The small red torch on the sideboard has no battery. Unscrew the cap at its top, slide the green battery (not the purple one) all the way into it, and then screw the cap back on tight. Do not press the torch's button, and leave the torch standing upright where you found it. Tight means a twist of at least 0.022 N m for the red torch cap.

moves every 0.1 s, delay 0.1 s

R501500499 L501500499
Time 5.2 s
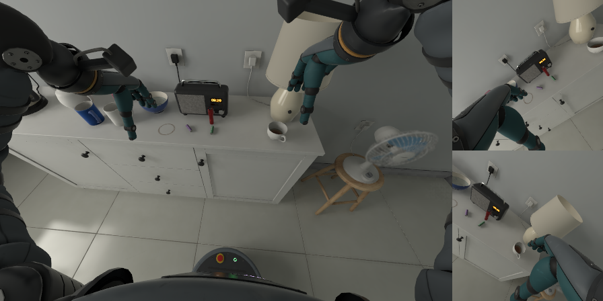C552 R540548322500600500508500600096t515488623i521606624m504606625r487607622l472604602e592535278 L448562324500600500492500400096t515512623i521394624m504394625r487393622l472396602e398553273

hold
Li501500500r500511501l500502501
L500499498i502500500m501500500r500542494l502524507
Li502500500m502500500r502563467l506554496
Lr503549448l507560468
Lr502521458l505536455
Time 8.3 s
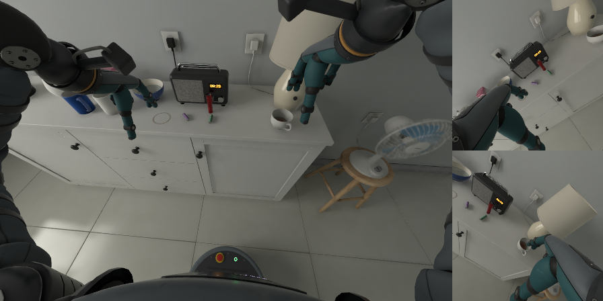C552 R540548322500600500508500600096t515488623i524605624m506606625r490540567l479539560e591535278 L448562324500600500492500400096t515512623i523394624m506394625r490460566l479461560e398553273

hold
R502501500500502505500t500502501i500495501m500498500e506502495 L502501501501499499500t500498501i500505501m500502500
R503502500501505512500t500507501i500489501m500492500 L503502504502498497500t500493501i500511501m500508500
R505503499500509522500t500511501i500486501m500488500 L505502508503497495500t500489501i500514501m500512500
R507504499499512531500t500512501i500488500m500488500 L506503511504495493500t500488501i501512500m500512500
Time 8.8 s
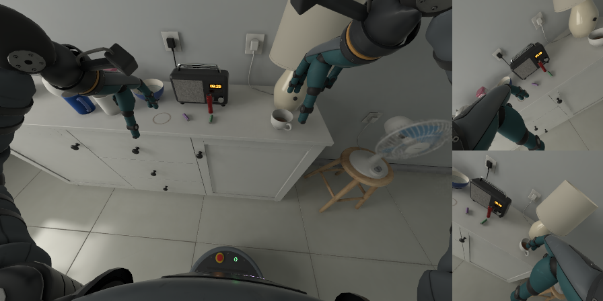C552 R540549322482598501515502599086t515495624i524594626m506598625r490540567l479539560e596538274 L449563326504600502495502400086t515505624i523406626m506402625r490460566l479461560e398554273

R509505499497515537500t500512500i500489500m500488500 L507504514505494492500t500488500i501511500m500512500
R509506499495516540500t500512500i500489500m500488500 L507505516506494491500t500488500i500511500m500512500
R507507500492515540500t500512500i500489500m500488500 L507505517506494490500t500488500i500511500m500512500
R506508500489514540500t500512500i500488500m500488500 L507505517505493490500t500488500i500506500m500512500
R505509500485514540500t500510500i500495500m500489500e515513463 L507505517505493489500t500490500i500505500m500505500
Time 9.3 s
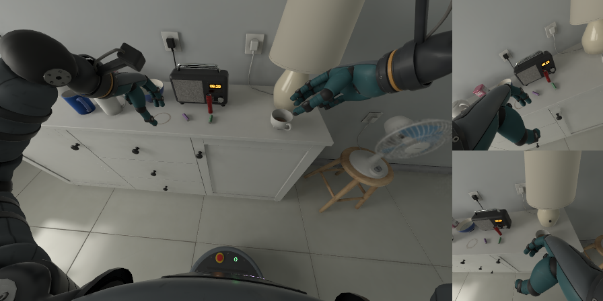C552 R541551323421561505531533589048t515514625i524576626m506579625r490540567l479539560e608552256 L453565336521597513508511401049t515486625i524423626m506421625r490460566l479461560e398558273

R505509500483512539500t500508500i500496500m500495500 L506506517505493489500t500497500i500504500m500505500
R503509500480510537500t500503500m500496500 L506506517505492489500t500497500
R502509500477509536500t500499500m500499500 L506506517505492489500i500502500r500500499
R501510500475508535500t500503499i500497499m500496499r500500499l500500499 L505507517505492489500t500492499i499504499m500504499r500500497l500500498
R500510500473506533500t500502500i500499500m500499500l500499500 L505507517505491489500t500499500i500500499m501500500r500500499l500501500
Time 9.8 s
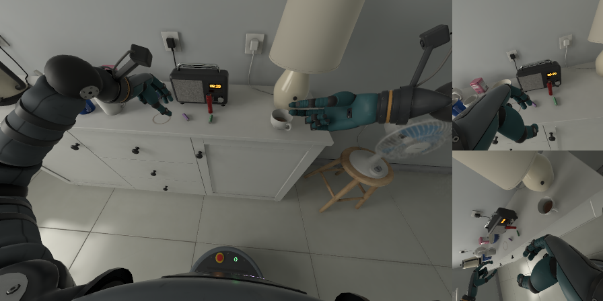C552 R542554324401497512505580560036t515520624i524571625m506571625r490540566l479539559e612556242 L457568346537589526525517405036t515479624i524428625m506427625r490460565l479461559e399563273

R499509499472504531500l500499500 L505508517505491489500i500499500r500500501l500500501
R499509499470502530500i500501500 L505508517505491489500l500500501
R498508499468500528500m500501500 L505508517504491489500
R497508499468499526500l500501500 L504508517504491489500
R496508499466498524500 L504509516505491489500
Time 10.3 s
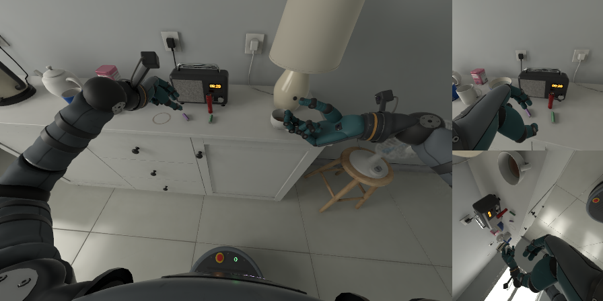C552 R542557325415457531457590508034t515522625i524571625m506572625r490540566l479539559e611561243 L460573357549577540545517412038t515479625i524427625m507426625r490460566l479461560e403570275

R496508499465496523500 L504510516505490489500
R496507499464495522500 L504511516505490488500
R496507500463495520500 L504511516505490488500e513515504
R495507501462494518500 L504511517505490489500
R495507501461493516500 L504513517505490489500
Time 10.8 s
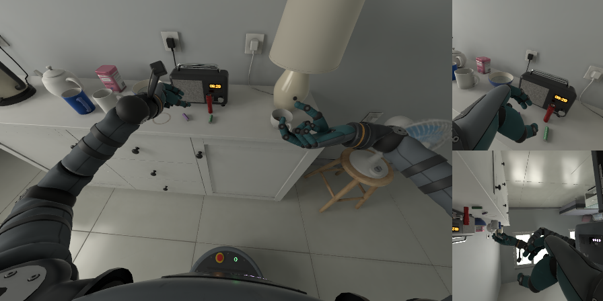C552 R540562327429457557429550450034t515522625i524571625m506572625r490540566l478539559e609567247 L463578368556561556563512424038t515479625i524427625m507426625r490460566l479461560e409580276

R494508502460492513500 L504514517506489489500
R493508503459492511500 L505514516506489489500
R492508504459493508500 L506515515506490490500
R491508505459494505500 L506516515507491490500
R490509507459495501500e495492518 L506517514508492490500
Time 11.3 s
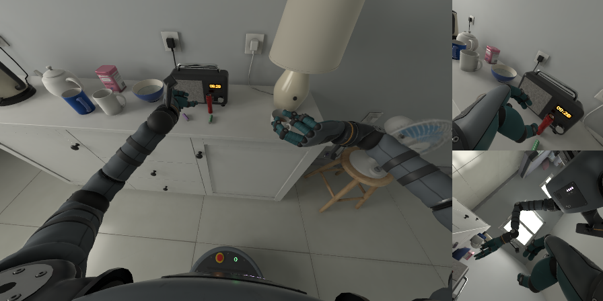C552 R536568329426494567434485426034t515522625i524571625m506572625r490540566l478539559e606568254 L466586378554543573578506438038t515479625i524427625m507426625r490460566l479461560e421591277

R488511508460495497500 L507518514508492491500
R485512510462495492500 L510518513508493491500
R483514511463494487500 L512519512508495492500
R482513511467493483500 L511518510507498493500e524509500
R481513511472493481500 L511516508506499494500e520506501
